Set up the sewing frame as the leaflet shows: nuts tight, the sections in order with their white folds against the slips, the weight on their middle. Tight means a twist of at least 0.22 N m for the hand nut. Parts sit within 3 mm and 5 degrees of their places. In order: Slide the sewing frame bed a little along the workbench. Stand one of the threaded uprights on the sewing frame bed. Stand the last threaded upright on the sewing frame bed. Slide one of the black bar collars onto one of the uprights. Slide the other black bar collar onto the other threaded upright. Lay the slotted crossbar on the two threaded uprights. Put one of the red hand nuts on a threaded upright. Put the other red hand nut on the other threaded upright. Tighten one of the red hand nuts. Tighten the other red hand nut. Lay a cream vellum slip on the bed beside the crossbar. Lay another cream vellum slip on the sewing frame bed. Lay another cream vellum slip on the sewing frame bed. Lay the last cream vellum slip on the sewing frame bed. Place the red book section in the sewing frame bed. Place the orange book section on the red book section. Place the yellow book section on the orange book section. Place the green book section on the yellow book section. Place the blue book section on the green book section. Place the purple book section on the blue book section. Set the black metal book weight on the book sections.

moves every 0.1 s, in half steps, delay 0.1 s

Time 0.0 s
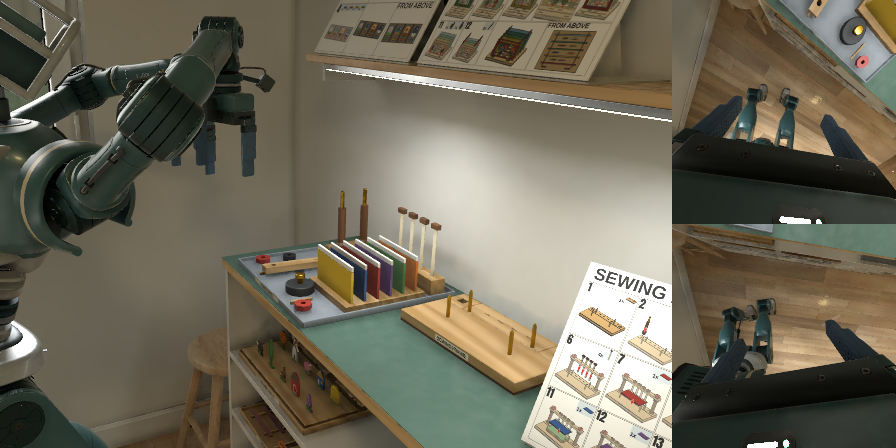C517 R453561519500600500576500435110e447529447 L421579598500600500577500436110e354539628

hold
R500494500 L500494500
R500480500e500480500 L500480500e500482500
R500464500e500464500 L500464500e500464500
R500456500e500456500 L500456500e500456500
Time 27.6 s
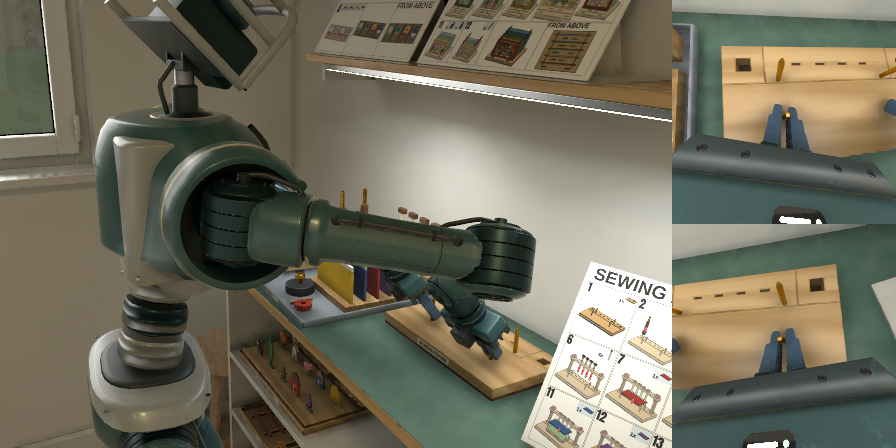C517 R576644516549579537560500420008e549566429 L555644555560579513522500402008e465597596

hold
hold
R500500497500502500522 L497498500498500499522
hold
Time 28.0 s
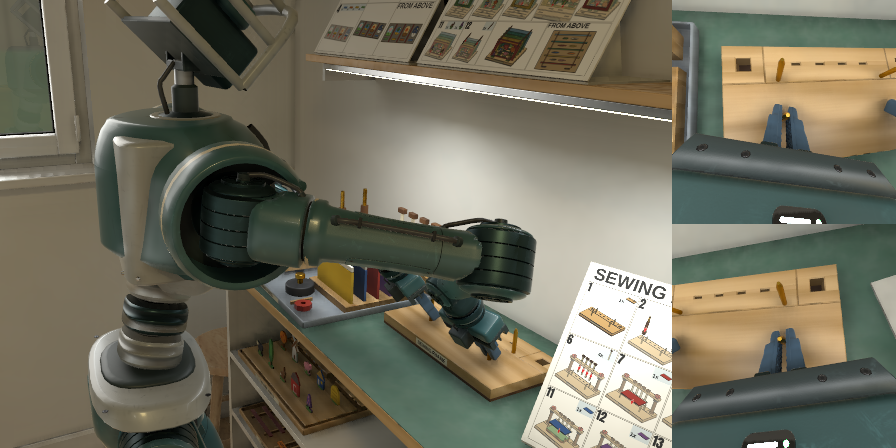C517 R576644516549579537560500420009e549566429 L555644555560579513522500402008e464597596

hold
hold
hold
hold
R497496500 L498498499
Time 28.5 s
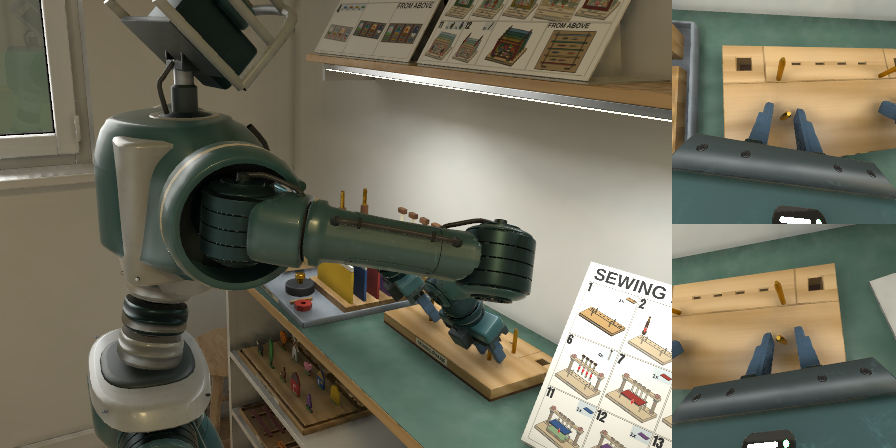C517 R576644516550579537559500420030e549567429 L554644555560579513522499402030e464597597

R494492498 L494492498
R492488494 L490488497
R490486493e500488493 L488486499
R490484493500498500517e500486493 L488484499500500500517
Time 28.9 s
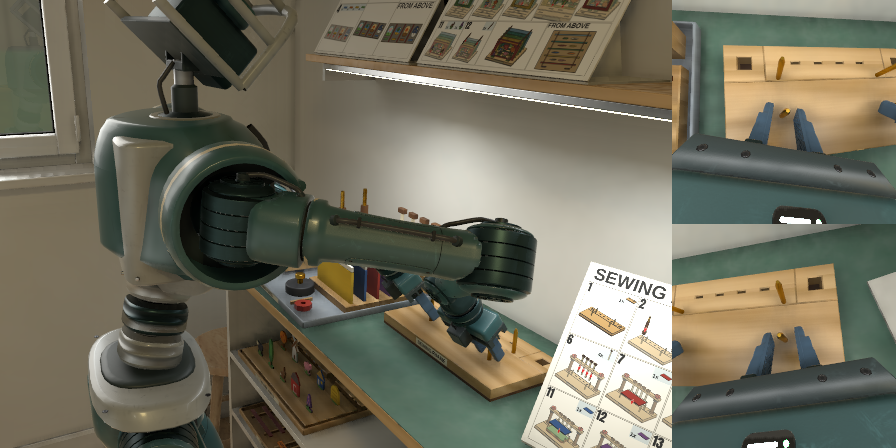C517 R575643515550579537559500420030e549566428 L553642555561579513522499402030e463597597

R490484493e500486490 L486480499
R494470485501498498500e499478482 L478468506500498500500
R495448474501494498500 L468448519500494500500
R499430464501488498500 L464440541499488502500
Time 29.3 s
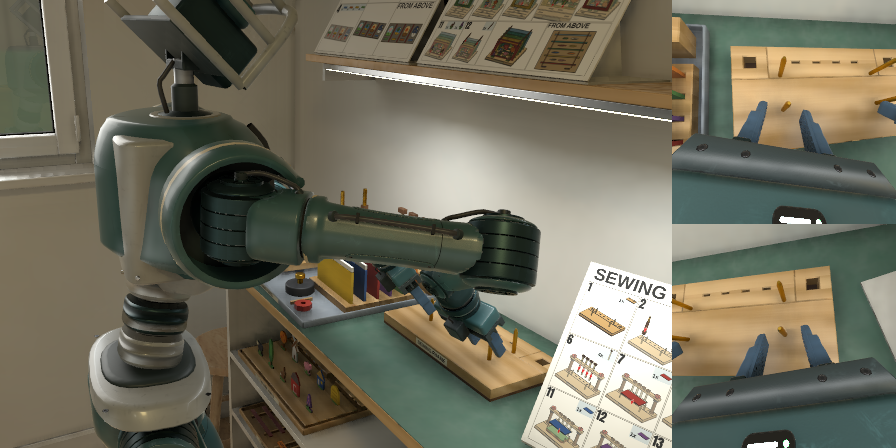C517 R573638513550578538561500420047e549562425 L549637555561579513522499403047e461595599

R506418459502484497500 L471438568498482503500
R511416456504482498500 L481446586498478503500e468460536
R514414455504482498500 L485454596499476502500e465460533
R514414455502482497500 L485464599499476502500e461466528
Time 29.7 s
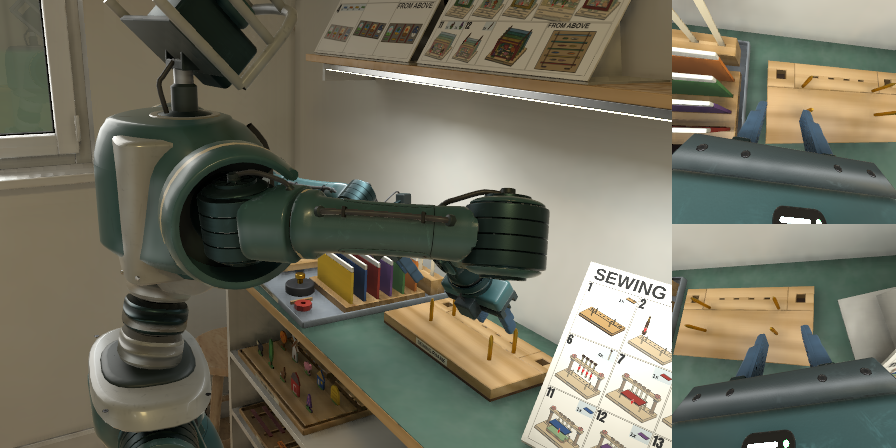C517 R574621504547577544569500427047e545552410 L543624568558579519534498406047e455587606

R514412458502482497500 L484468601499476502500
R517414458504482498500 L480472603499476502500
R517416458504482498500 L476476602500476500500
R515416456502482497500e459480449 L472482604502474501500
